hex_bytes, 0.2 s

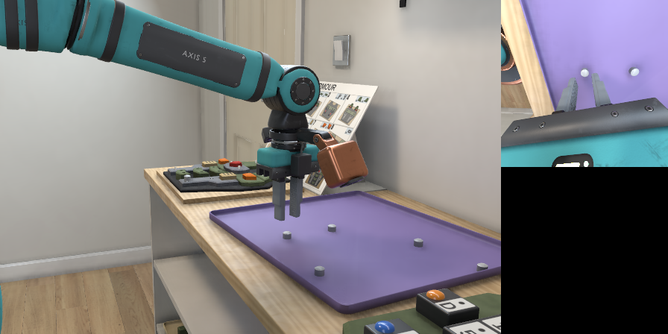R 68 278 918, -1 100 0, 80 0 60, 26. Base. Camera 333, 0 21 98, 100 0 0

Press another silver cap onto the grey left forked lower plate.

7FE7FE81B800800800C37800800800
